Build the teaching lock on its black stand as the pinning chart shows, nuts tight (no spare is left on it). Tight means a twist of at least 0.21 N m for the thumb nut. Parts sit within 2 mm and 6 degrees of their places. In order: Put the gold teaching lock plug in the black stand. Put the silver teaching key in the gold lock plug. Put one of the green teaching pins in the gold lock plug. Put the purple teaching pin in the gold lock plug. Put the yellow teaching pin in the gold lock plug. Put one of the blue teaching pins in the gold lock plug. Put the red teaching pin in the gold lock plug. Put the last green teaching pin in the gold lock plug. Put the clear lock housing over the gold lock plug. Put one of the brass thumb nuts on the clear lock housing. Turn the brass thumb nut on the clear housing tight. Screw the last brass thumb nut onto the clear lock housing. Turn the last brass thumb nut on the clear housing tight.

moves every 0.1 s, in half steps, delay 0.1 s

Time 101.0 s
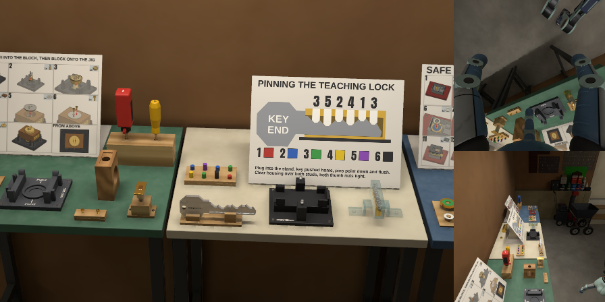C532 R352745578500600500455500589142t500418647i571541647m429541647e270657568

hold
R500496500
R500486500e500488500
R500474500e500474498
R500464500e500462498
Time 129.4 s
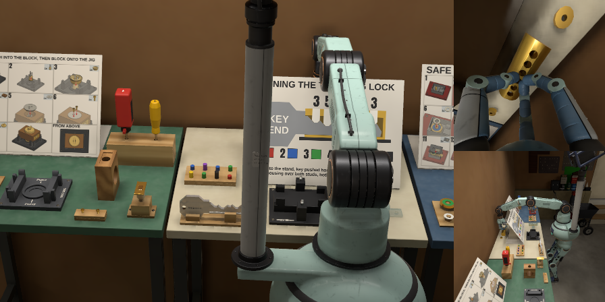C532 R573775735500600500499500600013t500479640i505491640m496490640e571690651

Rt500512495i466488471m533490472
R500504500t500507498i473492480m526494480
R500504498t500489504i499510499m501510499
R500504494t500473506i533527506m468530507
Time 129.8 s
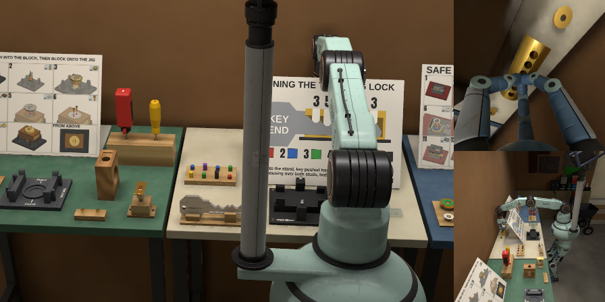C532 R573775736500600500499500600015t500478642i505489642m495488641e571690651

R500502494t500468505i542533505m460536506
R498502494i542532504m460530504
Rt500490500i534525500m465524500
R498502498i511511499m487510499
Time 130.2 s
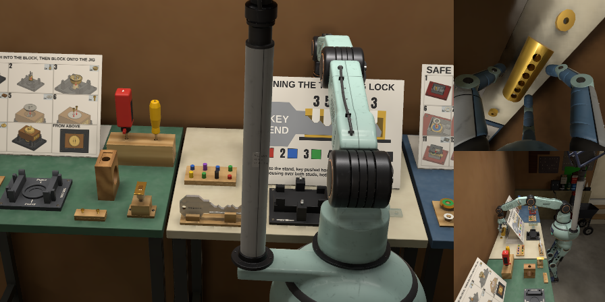C532 R572775734500600500499500600081t500447647i542521647m460521647e571688651

R500504496i502503500m497504500
R500508498m502499501
R500512500i498498500
R500518500m501499500
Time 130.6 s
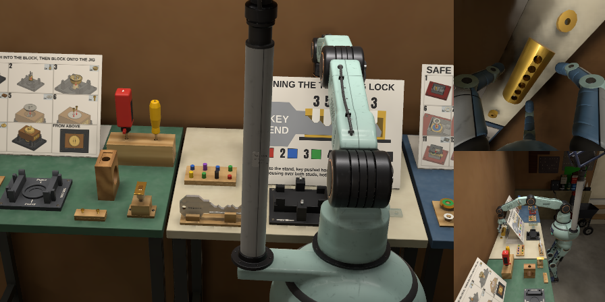C532 R572776734500600500499500600094t500446647i548528647m453528647e571687651

R500524500
R500528500
R500530500
R500524500
